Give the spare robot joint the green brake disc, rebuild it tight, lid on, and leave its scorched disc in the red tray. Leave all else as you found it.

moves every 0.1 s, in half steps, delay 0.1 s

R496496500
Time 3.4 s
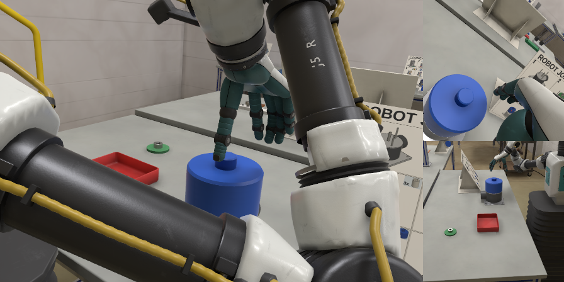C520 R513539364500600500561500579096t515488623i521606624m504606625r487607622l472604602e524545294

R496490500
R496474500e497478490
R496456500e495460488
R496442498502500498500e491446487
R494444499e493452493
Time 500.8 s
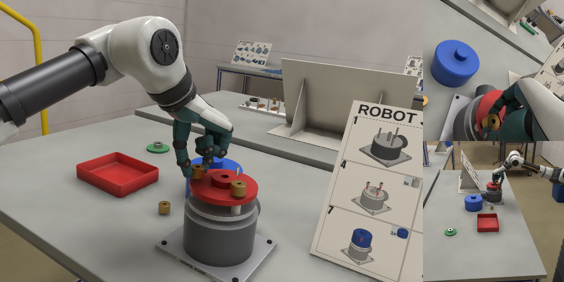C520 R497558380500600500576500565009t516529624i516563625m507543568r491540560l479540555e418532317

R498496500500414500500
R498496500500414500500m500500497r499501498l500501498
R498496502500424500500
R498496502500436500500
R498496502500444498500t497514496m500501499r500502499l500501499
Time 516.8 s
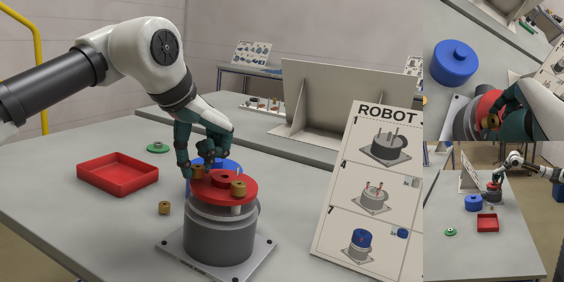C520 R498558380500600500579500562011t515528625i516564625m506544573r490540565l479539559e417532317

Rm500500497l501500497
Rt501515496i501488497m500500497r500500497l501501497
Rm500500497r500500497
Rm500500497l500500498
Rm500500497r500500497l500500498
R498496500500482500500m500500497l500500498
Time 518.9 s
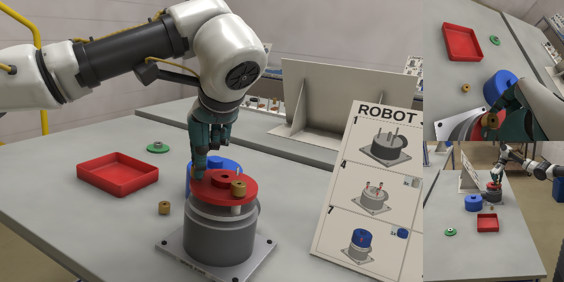C520 R497558379500600500486500599009t516530624i515563625m506545562r490542556l478541551e427520347

R494488501
R496488500
R496488500
R494490501
hold
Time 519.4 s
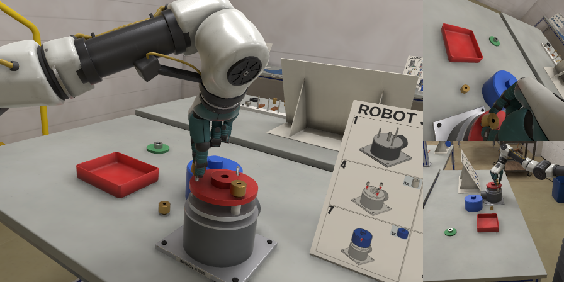C520 R498556379500600500486500599009t515530624i515563625m506545562r490542556l478541551e427518347

hold
hold
R494490499
R494486499
R494482499
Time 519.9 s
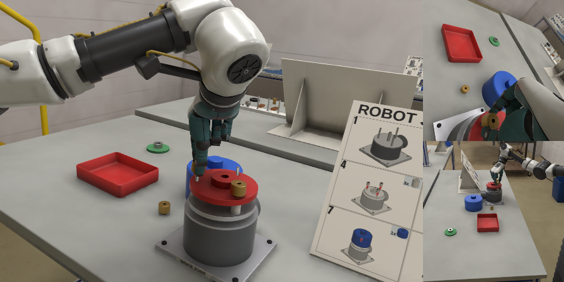C520 R497556379500600500486500599009t515530624i515563625m506545562r490542556l478541551e427518347

R492482501
R492482499
R492482499
R492482499
R492482501
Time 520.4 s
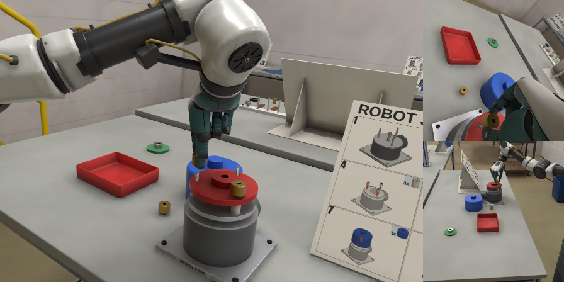C520 R497552380500600500486500599009t514530624i515563625m506545562r490542556l478541551e427517347

hold
hold
R494496499
hold
hold
R484496504500512498500
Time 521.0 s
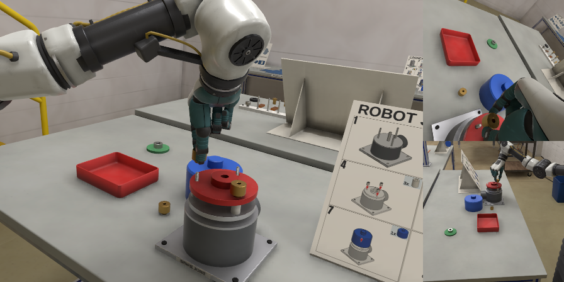C520 R497550380500600500486500599009t514530624i515563625m506545562r490542556l478541551e428517347

R473498511500522498500
R465498516500528500500
R464496518502532500500
R464498522500534500500
R464500522500534500500
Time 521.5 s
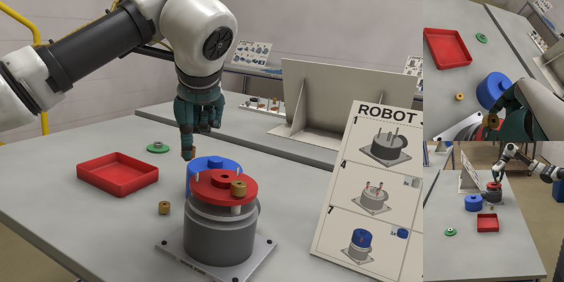C520 R492551383501600499507501600009t514530624i515563625m506545562r490542556l478541551e424527333

R466502522502532500500
R466504518502534500500
R465508516502534500500
R465512516500534500500
R467516515500532500500
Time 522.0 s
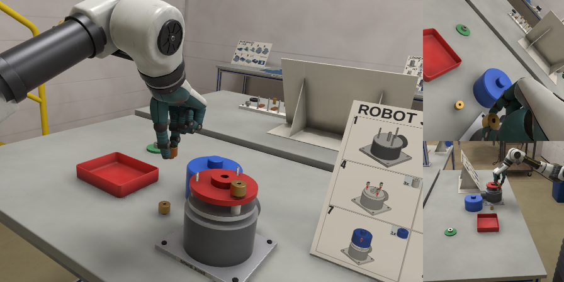C520 R484553388501600499535500594009t514531624i515563625m506545562r490542556l478541551e419528317

R471522515500534500500
R473528515502534500500
R475534513502534500500
R477538512502532500500
R477540512500534500500
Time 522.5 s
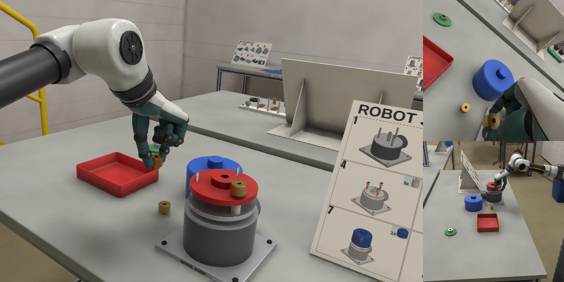C520 R478560391500600500560500580009t514531624i515563625m506545562r490542556l478541551e415529309

R477540512500534500500
R479540512500534500500
R483550510500526500500
R487564507500514500500
R492570505
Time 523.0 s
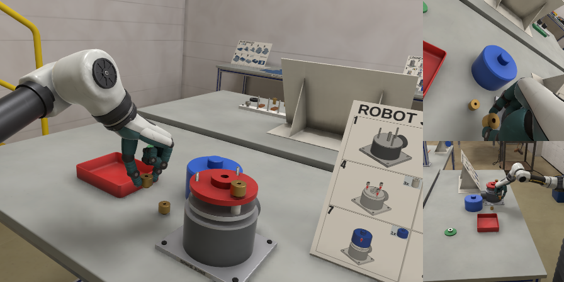C520 R474572394500600500579500561009t514531624i515563625m506545562r490542556l478541551e409544314

R496566502
R498558500
R498548500
R498530502
R498512502
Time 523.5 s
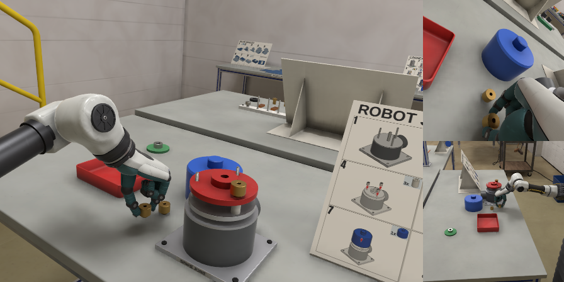C520 R473588395500600500579500561009t514531624i515563625m506545562r490542556l478541551e402554319

R498500500
R498496498500502500500
hold
hold
Rt502513496r500501500
hold
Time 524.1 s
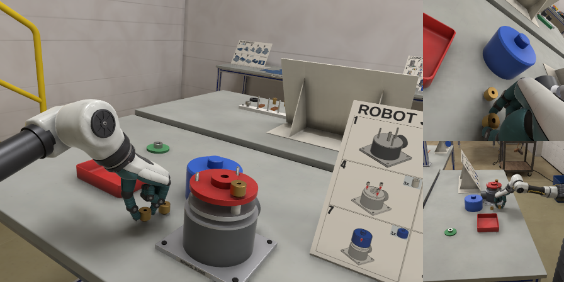C520 R473589395500600500580500560009t514531624i515563625m506545562r490542556l478541551e401556319

R498496502
hold
R500496502
hold
hold
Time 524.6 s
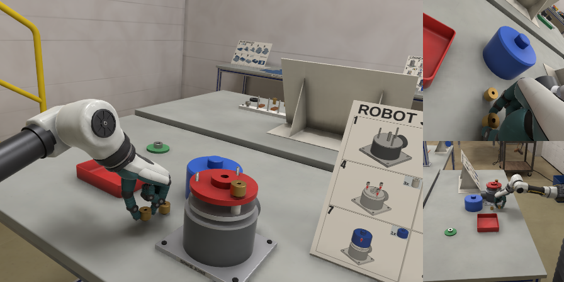C520 R473589395500600500580500560009t515531624i515563625m506545562r490543556l478541551e401556320

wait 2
R498498500
R500500500
R500502500
R500502500
R498500502
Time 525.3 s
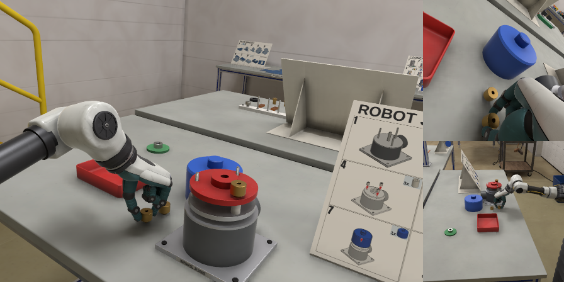C520 R474590395500600500580500560009t515531624i515563625m506545562r490543556l478541551e401556320

R500500502
R500502500
R500502498
R498502498
R498500500
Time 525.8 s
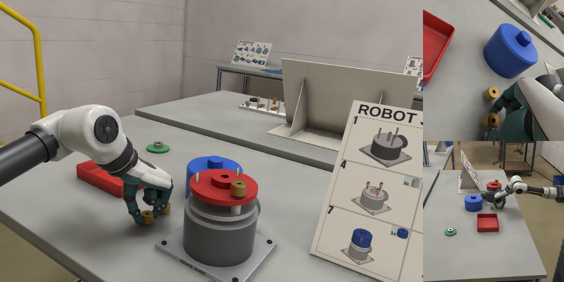C520 R474591395500600500580500560009t515531624i515563625m506545562r490543556l478541551e401557321

R498502502
R498496500
hold
R498496500
hold
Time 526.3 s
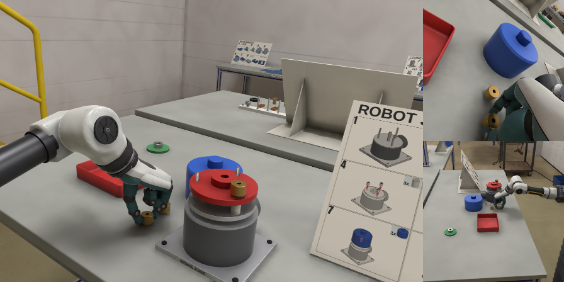C520 R474591395500600500580500560009t515530624i515563625m506545562r490543556l478541551e401557321

hold
hold
Rt501510497i502490497
Rt500504499i500496499
Rt500499500i500501500
Rt500497500i500503500
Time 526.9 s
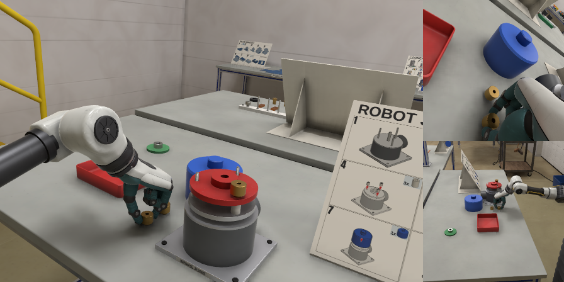C520 R474591395500600500580500560010t515530624i515564625m506545562r490543556l478541551e401557321

Rt500495500i500505500
Rt500492500i500508500m500499505r500498504l501498502
Ri500506500m500498507r500499504l500498505
Rm500498508r500497504l501498505
Rm500500506r500499505l500499503
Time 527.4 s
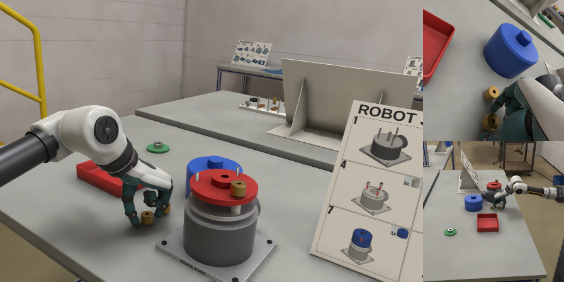C520 R474591395500600500580500560021t515521624i515572625m506543568r490541560l479539554e401557321

Rm500501505r500499505l500500502
Rr500501503l500500502
Rr500500502
Rr500500502l500500502
hold
Rl500500502
hold
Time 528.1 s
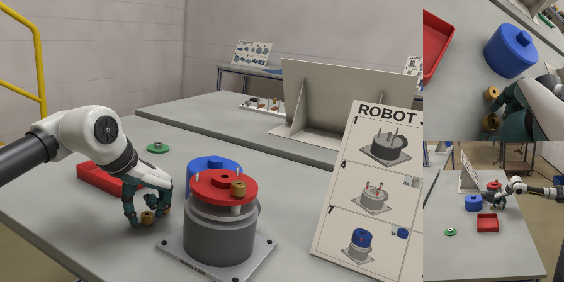C520 R474591395500600500580500560023t515520624i515573625m506544574r490540566l478539559e401557321

R498490500
R498478500
R498464500
R500460500
R500464500
hold
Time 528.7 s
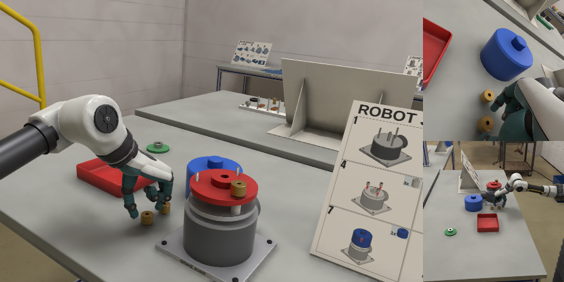C520 R475586395500600500580500560023t515520624i515573625m506544574r490540566l478539560e403555320

hold
hold
R500474500
R502450498
R504424498
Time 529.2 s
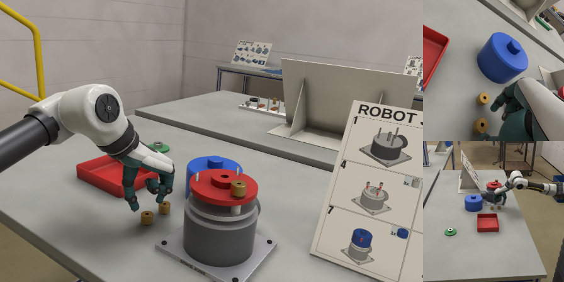C520 R475582395500600500580500560023t515520624i515573625m506544574r490540566l478539560e404553319

R506416495
R506408495
R505410493
R509412491
R517416488500502500500
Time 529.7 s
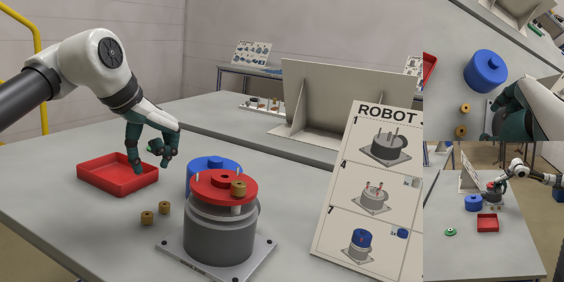C520 R477561393500600500580500560023t515520624i515573625m506544574r490540566l478539560e412541316

R520438484500512500500
R522460482500524500500
R528480481500532500500
R534486480500534500500
R538492478498534500500
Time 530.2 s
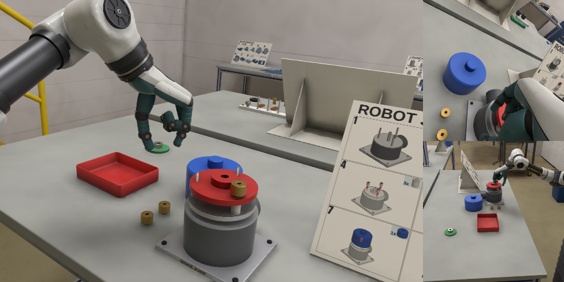C520 R483550389500600500588500547023t515520624i515573625m506544574r490540566l478539560e416536319

R540494476498534498500
R540498476498534498500
R538496476500536498500
R538494474500536500500
R537492472500536500500
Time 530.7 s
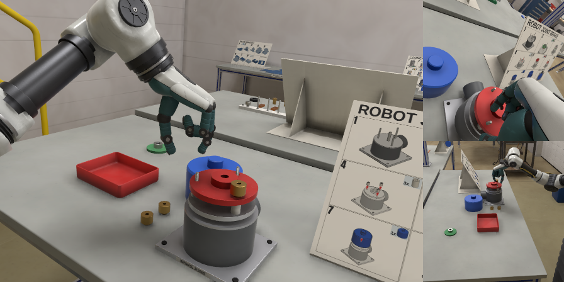C520 R494550383500600500598500518023t515520624i515573625m506544574r490540566l478539560e417541330

R539494470500534500500
R539496472498534498500
R538494474498534498500
R536492476500536498500
R538490474500534498500
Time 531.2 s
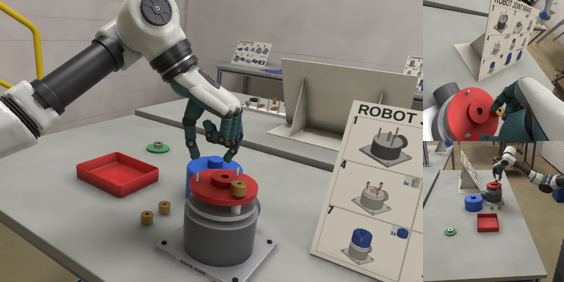C520 R505549376499600500599501488023t515520624i515573625m506544574r490540566l478539560e419540341

R539492472498534498500
R538496474498534500500
R532504477500530500500
R518516484500518498500
R507526491
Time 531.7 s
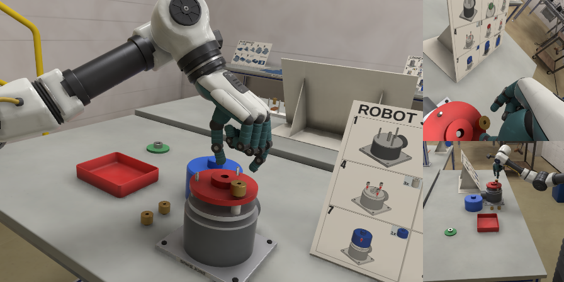C520 R515550370499600500592501461023t515520624i515573625m506544574r490540566l478539560e421534353

R500520498
hold
R496498500
hold
hold
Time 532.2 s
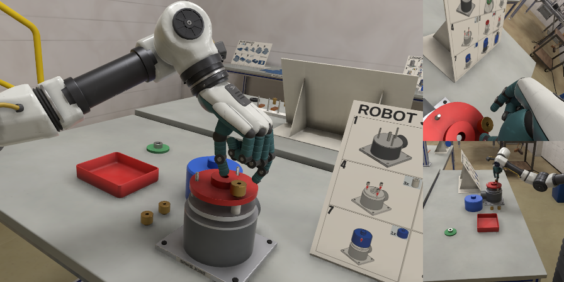C520 R515553369500600500592500460023t515520624i515573625m506544574r490540566l478539560e421535353

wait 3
R496494496
hold
hold
R496496500
hold
hold
R494500499t501502500
R494506499t501507499i500495499m500500499r500500498l501500499
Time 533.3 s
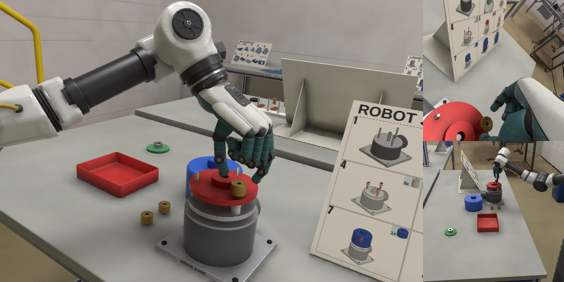C520 R515553369500600500592500460023t515520624i515573625m506544574r490540566l478539560e421535353

R494508497500502500500t501502500i500499500m500500501r500500499l501500500
R496508496t500506499i500495499m500500499r500500499l500500499
R494508497t499500500i500501500m500500501r500500501
R496510498t500506499i500495499m500500499r500500499l500500499
R496510498t500499501i500501501m500500501r500500501l500500501
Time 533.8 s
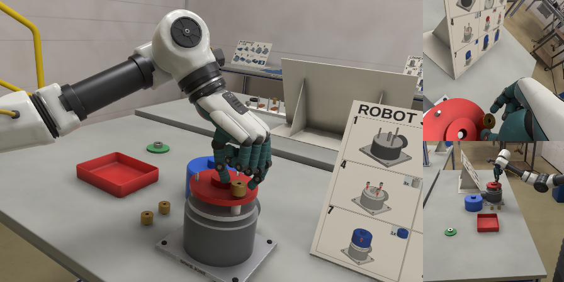C520 R515556368500600500591500460016t515526624i516570624m506543574r490540566l478539559e420537351

R496510498t500505500i500495500m500500499r500500499l500500499
R494508499t500495501i500502501m500500501r500500501l500500501
R494506499
Ri499503501
Rt500498500
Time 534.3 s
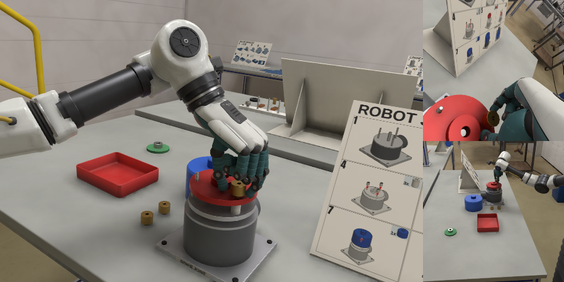C520 R514560368500600500592500460017t515524624i516570625m506543574r490540566l478539560e419538350

hold
hold
R498494500
R500492500
R500494502
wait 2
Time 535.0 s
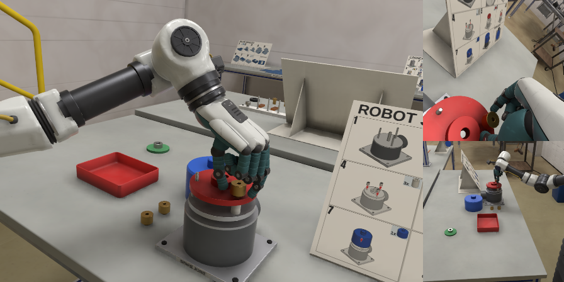C520 R515559368500600500591500460019t515523624i515571626m506543574r490540566l478539560e420538351

hold
Rt500505500i500493499
hold
Rt500505500i500494500
Rt500502500i500498500
Rt500505499i501494499m500500498r500500498l501500498
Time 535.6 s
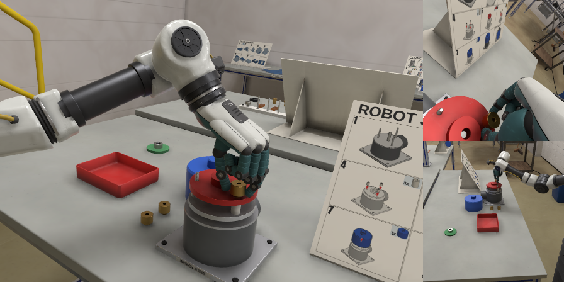C520 R515559368500600500591500460011t515528624i515566626m506543574r490540566l478539560e420538351

Ri501494498m500500497r500500497
Rm500500497l501500497
Rm500500497r500500497
Rm500500497r500500497l500500498
R496494498m500500497l500501498
Rt501504499r500501498
Ri501494499m500500498l500501499
Rr500501499l500501499
Rr500501499l500501499
Rt500505499m500501499r500501498
